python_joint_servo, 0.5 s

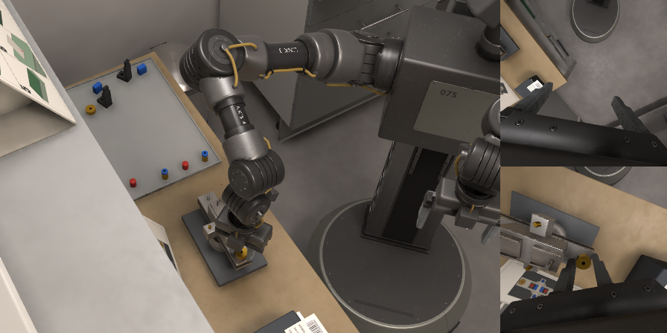R joints -55 130 43 109 -66 15 156, 481 -409 96, 0 0 -100, 21 98 0, 31. L joints 150 -7 -124 89 -46 60 -168, 457 -20 342, 0 0 -100, 0 100 0, 110. Torso joints 706. Base. Camera 1225 -267 1502, -56 -11 -82, -25 97 5
right.servo_j([-0.952, 2.277, 0.752, 1.907, -1.144, 0.265, 2.722])
right.gripper.move(0.031)
left.servo_j([2.614, -0.122, -2.167, 1.549, -0.797, 1.046, -2.935])
left.gripper.move(0.110)
torso.move(0.706)
base.move(0.000, 0.000, 0.000)

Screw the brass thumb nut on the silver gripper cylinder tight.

right.servo_j([-0.919, 2.305, 0.680, 1.908, -1.081, 0.279, 1.864])
right.gripper.move(0.032)
left.servo_j([2.614, -0.123, -2.167, 1.547, -0.797, 1.047, -2.935])
base.move(0.000, 0.000, -0.001)
